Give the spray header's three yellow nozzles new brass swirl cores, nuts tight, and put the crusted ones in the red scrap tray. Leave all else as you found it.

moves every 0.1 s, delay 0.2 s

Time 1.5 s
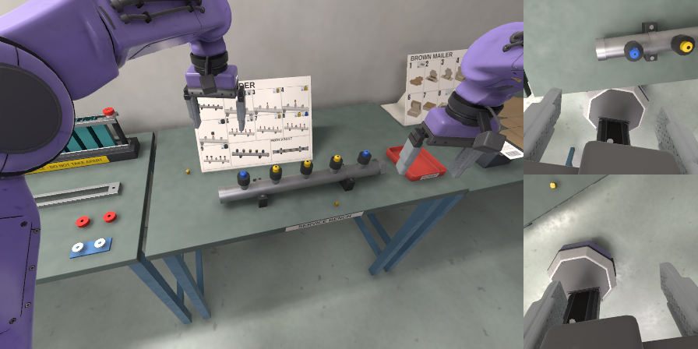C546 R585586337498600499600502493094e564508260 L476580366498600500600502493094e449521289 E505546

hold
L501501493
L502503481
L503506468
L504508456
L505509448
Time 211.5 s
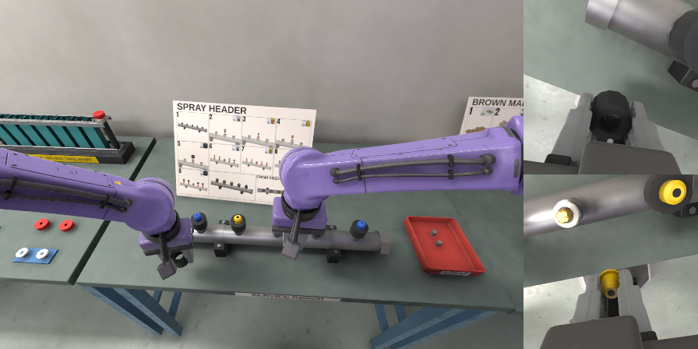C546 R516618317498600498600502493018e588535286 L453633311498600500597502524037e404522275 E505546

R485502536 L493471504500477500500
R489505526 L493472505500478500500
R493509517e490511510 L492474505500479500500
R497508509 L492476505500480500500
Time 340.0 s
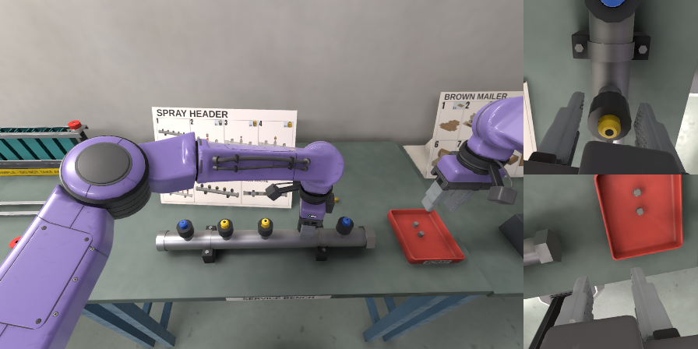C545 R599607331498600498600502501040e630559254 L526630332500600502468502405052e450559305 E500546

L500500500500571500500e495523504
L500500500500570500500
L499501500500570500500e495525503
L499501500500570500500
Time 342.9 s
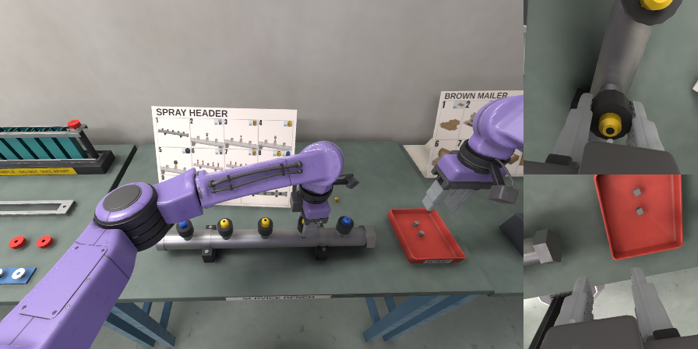C545 R599607331498600498600502501040e630558254 L529629333500600498487502599036e448582307 E500546

L499500500500453500500
L499500500500444500500e499486501
L499499500500440500500
L499499499500438500500e499482501
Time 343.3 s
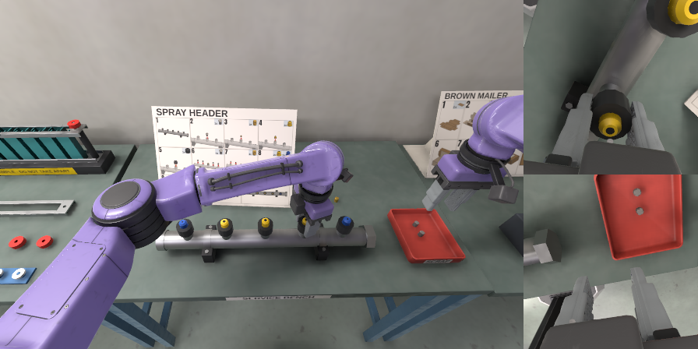C545 R599607331498600498600502501040e630558254 L529629333501600498454502589036e448578307 E500546

L500499499500438500500
L500499499500438500500e501482500
L500499499500439500500
L500499499500439500500
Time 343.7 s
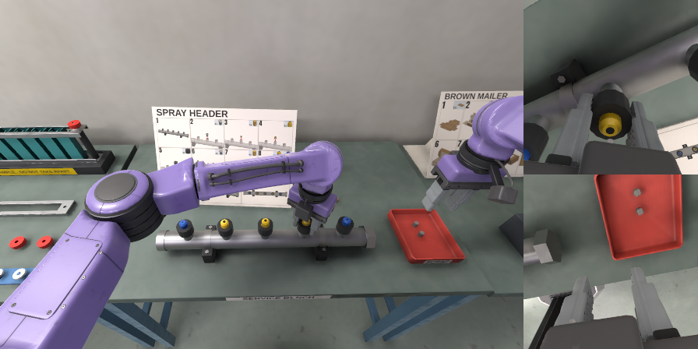C545 R599608331499600498600501501040e630559254 L528630334502600499406502535036e448573307 E500546

L500499499500439500500e501481498
L500499499500438500500
L500499499500438500500e503482497
L501499499500438500500
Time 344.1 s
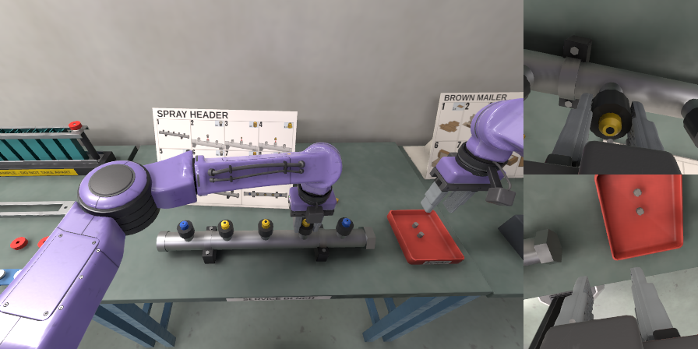C545 R599607331498600498600502501040e631558254 L527630334502600501404502471036e448567307 E500546

L501499499500439500500e504481497
L501499499500439500500
L501498499500439500500e505481496
L501498499500438500500
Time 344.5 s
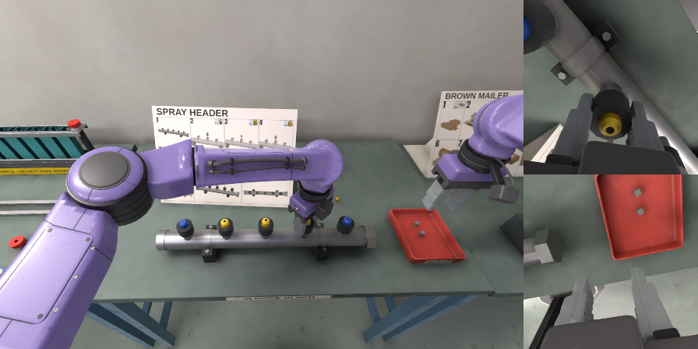C545 R599607331499600498600501501040e631558254 L526629333501600502436502423036e449561306 E500546

L501498500500438500500
L501498500500438500500e508480493
L501498500500439500500
L501498500500439500500
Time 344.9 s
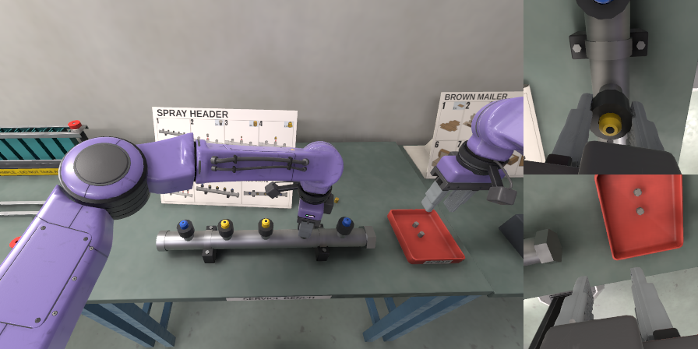C545 R599607331499600498600501501040e631559254 L526630332500600502496502400036e451555304 E500546

L501498500500439500500e510481491
L501498500500438500500
L501498501500438500500
L501498501500438500500e512482489
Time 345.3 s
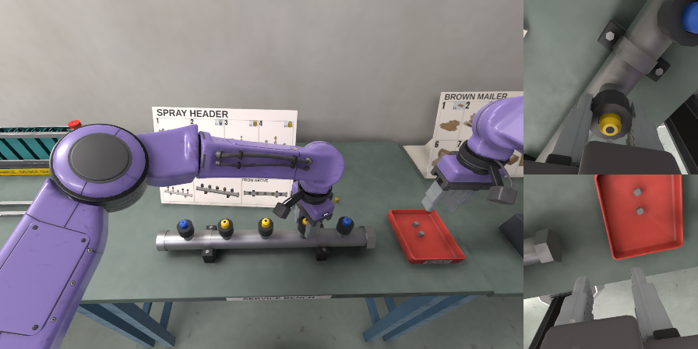C545 R599607331499600498600501501040e631558254 L526630331499600502558502418036e454549301 E500546

L501498501500440500500
L501498501500448500500
L501499501500458500500
L501499501500473500500
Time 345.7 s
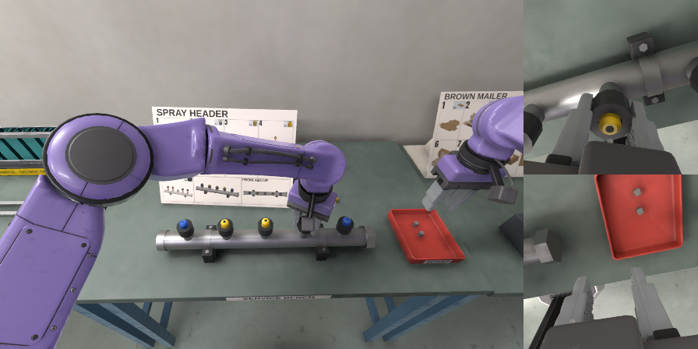C545 R599607331499600498600501501040e630558254 L527629330498600500597502477036e458543298 E500546

hold
hold
hold
hold
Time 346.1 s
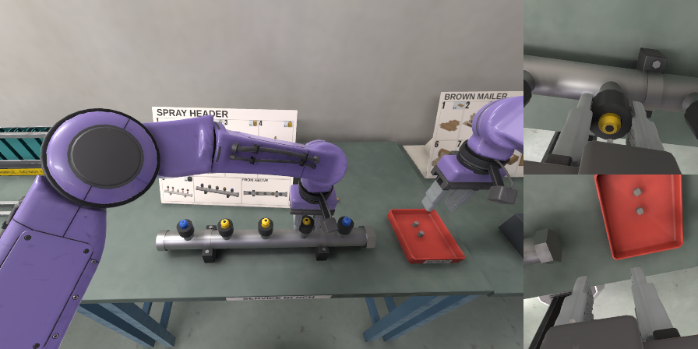C545 R599607331499600498600501501040e630558254 L528629330497600499600503500036e460541296 E500546

hold
L500498500
L499495500
L499491500e495497500
L500487500
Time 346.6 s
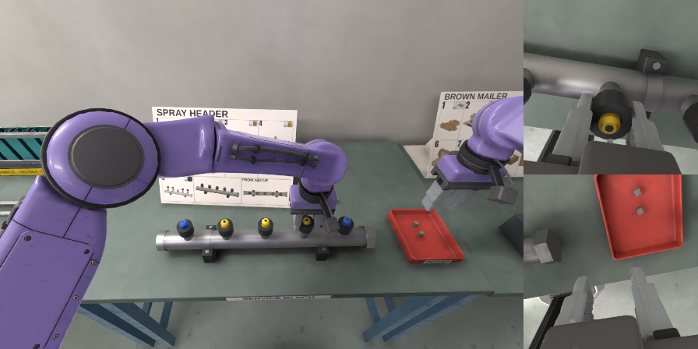C545 R599607331498600498600502501040e630558254 L528628330497600499600503500036e460541296 E500546

L500484499
L500480499
L500477500
L499475500
